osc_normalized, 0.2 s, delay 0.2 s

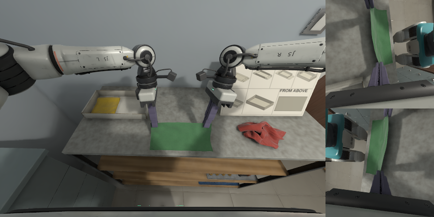R 410 -182 960, -30 11 -95, 95 -2 -30, 2. L 411 33 961, -29 -10 -95, -96 1 29, 2. Base. Head 0 49. Camera 148 0 1354, 66 0 -75, 0 -100 0

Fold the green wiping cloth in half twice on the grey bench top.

[0.148, 0.000, -0.052, 0.000, 0.000, 0.000, 1.00, 0.149, -0.001, -0.050, 0.000, 0.000, 0.000, 0.96, 0.000, 0.000, 0.000, 0.000, 0.000]
